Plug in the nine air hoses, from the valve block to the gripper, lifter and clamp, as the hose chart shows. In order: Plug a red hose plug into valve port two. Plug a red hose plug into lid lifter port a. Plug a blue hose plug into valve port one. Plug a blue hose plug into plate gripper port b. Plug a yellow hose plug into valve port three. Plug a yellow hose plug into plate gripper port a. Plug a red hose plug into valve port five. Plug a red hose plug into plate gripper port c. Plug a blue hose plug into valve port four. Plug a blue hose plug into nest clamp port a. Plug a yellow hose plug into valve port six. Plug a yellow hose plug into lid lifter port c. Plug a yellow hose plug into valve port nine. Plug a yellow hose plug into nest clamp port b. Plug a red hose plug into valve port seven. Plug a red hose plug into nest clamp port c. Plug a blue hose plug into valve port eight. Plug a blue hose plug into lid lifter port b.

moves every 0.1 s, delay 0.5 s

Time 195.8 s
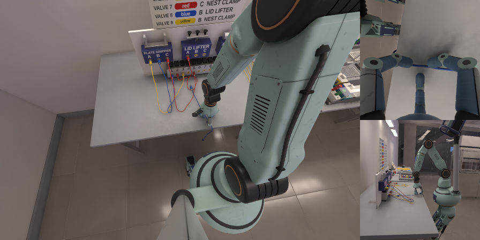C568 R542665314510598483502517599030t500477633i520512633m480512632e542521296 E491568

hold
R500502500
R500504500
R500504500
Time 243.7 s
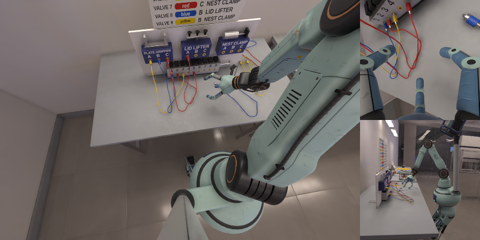C568 R549642354446574540556567452086t500443647i541524647m458524647e564518292 E491568

R508515511t500513488i495497499
R503512507500500498500t500511492i496497500m505497500
R500507503t500508496i496498500m505498500
Rt500506499m504498500
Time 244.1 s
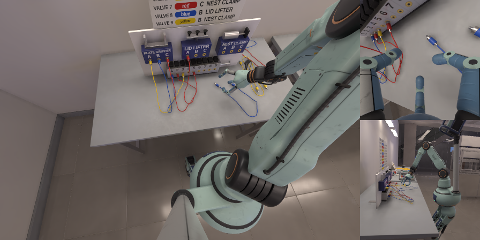C568 R568644362451577540559563450057t500455646i527516634m472516635e573523296 E491568

Rt500505500
Rt500505500i499499500
R499501501t500503499m501499499
R496509505500502500500t500504498i496498498m504498498
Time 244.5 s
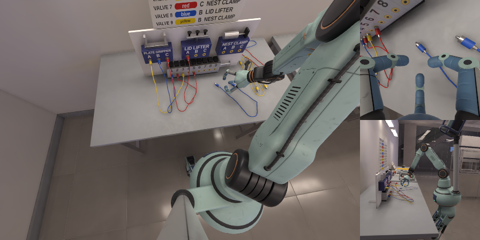C568 R572650366453579539560561449035t500471633i520512633m479512633e576528301 E491568

R492517509500503500500t500501499i498499499m502499499
R489521512500504500500t500503499i495497498m504497498
R490520512501504500500t500501501i502501501m498501501
R492517508
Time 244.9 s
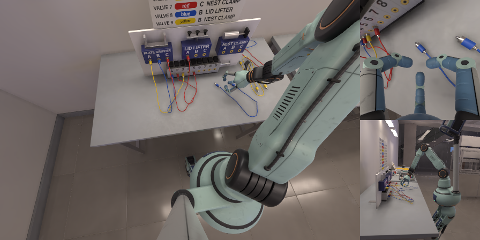C568 R571650367453579540560561449026t500477633i518510632m483510633e576528301 E491568

R495513504
R498508502
R499505501
hold
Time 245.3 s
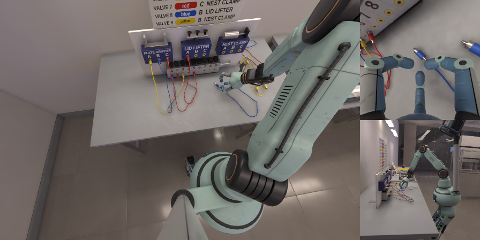C568 R568657371455579542558561446019t500480631i514508631m486508631e575532306 E491568

hold
R500500500
hold
hold
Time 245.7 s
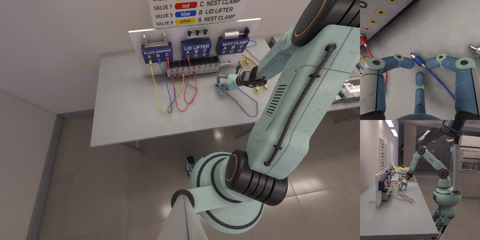C568 R566662373456579543557562446024t500480632i517510632m483510632e575536310 E491568

hold
R501502501499501501500
R501504501
R500505500500500500500
hold
R500502500t500505500i496498500m504498500
hold
Rt500505500m504498500
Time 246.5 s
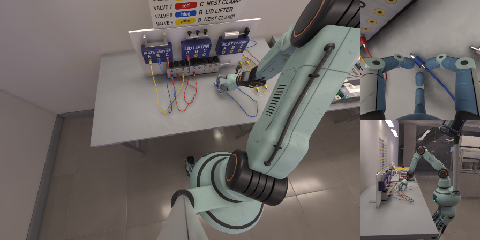C568 R566663373455579543557562445024t500480632i517510632m483510632e575537311 E491568

Rt500504500i496498500m504498500
Rt500504500i496498500m504498500
Rt500499500i496498500m504497500
Ri496498500m504497500
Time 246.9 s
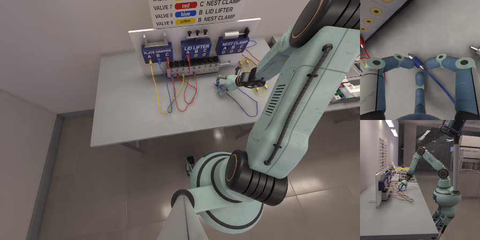C568 R566664373456579543557562445022t500481632i517509632m483510632e575538311 E491568

Ri496498500m504497500
Ri496498500m499501500
R500501500t500502499i498500498m502500498
Rt500504498i496498496m505498496
